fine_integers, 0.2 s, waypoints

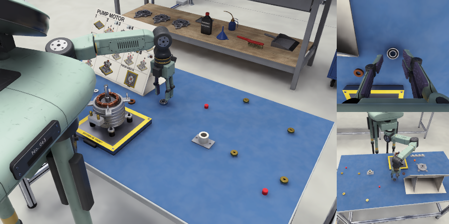R 737 -149 54, 0 -1 -100, -29 -96 1, 47. Base. Camera -305 -509 796, 76 25 -61, 31 -95 0
73709,-14899,5429,31008,-4674,55,4665,0,0,0

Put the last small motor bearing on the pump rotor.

73645,-15025,3329,31012,-4689,47,4668,8,5,2
